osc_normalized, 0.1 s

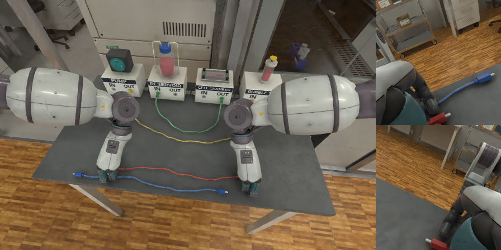R 424 -173 -1, 1 -21 -98, -100 -4 0, 13, tips 24 35 133, 26 82 135, 9 55 93. L 405 312 -1, -1 20 -98, 100 3 0, 8, tips 24 -38 133, 26 -78 135, 9 -54 93. Base. Head 7 53. Camera 165 9 628, 60 7 -80, 12 -99 0

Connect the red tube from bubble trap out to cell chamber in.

[0.000, 0.000, 0.000, 0.000, 0.000, 0.000, 0.80, -0.001, 0.013, 0.000, 0.004, -0.012, 0.000, 0.000, 0.000, 0.000, 0.000, 0.000, 0.000, 0.000, 0.000, 0.000, 0.87, 0.000, -0.013, 0.000, 0.000, 0.018, -0.003, 0.000, 0.000, 0.000, 0.000, 0.000, 0.000, 0.000, 0.000]
